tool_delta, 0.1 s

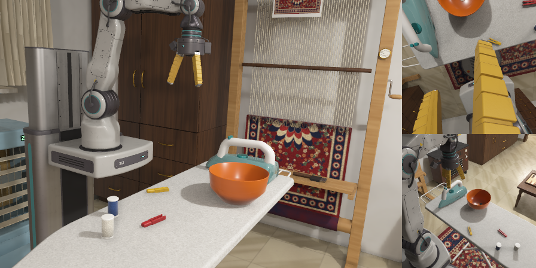R -35 69 1116, 0 100 0, -51 0 -86, 92. Camera 1288, 1 20 98, 100 -5 0

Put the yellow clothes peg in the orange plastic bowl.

R498519533500500501463
